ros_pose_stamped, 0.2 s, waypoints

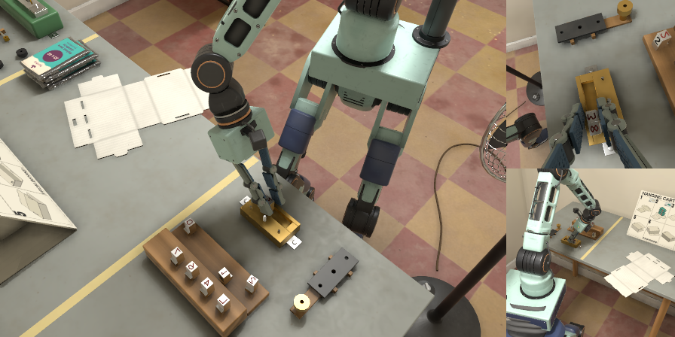R 490 -22 851, 14 47 -87, 95 -30 0, 22. Base. Camera 918 164 1557, -54 -28 -79, -46 89 0
pose: {position: {x: 0.4898, y: -0.0215, z: 0.8514}, orientation: {x: -0.781, y: -0.571, z: -0.202, w: 0.150}}
gripper: {position: 0.0220}
base: {forward: 0.0000, left: 0.0000, turn_left: 0.000}

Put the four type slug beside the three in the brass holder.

pose: {position: {x: 0.4905, y: -0.0217, z: 0.8616}, orientation: {x: -0.781, y: -0.571, z: -0.201, w: 0.150}}
base: {forward: 0.0002, left: 0.0000, turn_left: 0.000}
